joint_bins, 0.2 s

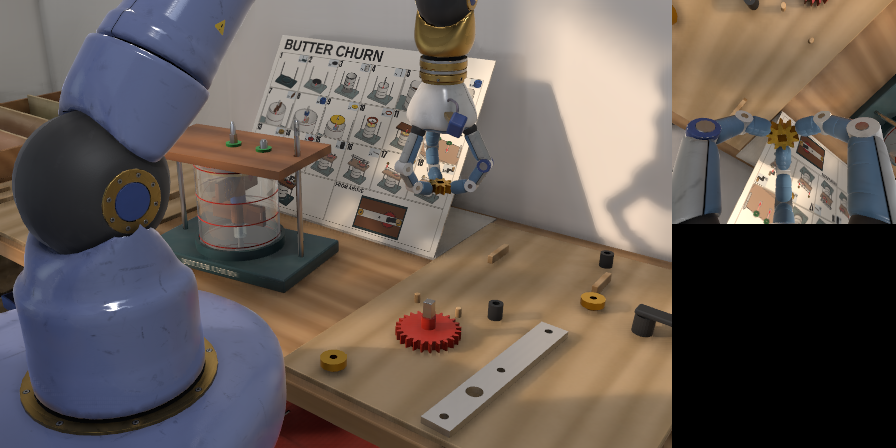R joints 4 37 8 88 -6 55 -97, 580 16 122, 0 0 -100, -23 97 0, 30, tips 0 -24 132, 20 10 132, -19 10 132. Torso joints 584. Base. Camera -228 -477 475, 71 59 -39, 64 -77 -1

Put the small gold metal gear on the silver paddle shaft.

126 116 137 129 125 140 113 27 128 128 128 128 128 128 128 128 128 128 128 128 128
